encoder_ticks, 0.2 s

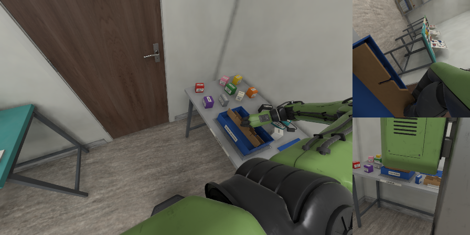R joints -53 89 64 65 11, 327 -547 102, 51 5 -86, 12 99 12, 0, tips 15 41 124, 17 53 126, 7 45 63, -10 43 56. Torso joints 761. Base. Head -25 52. Camera 118 -32 689, 56 -26 -79, -42 -91 0
1449,3060,2772,2793,2170,0,15,41,124,17,53,126,7,45,63,-10,43,56,761,0,0,2048,1763,2641

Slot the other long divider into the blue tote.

1450,3061,2773,2794,2171,1,17,51,121,18,42,122,7,45,63,-10,43,56,758,0,0,2048,1763,2641
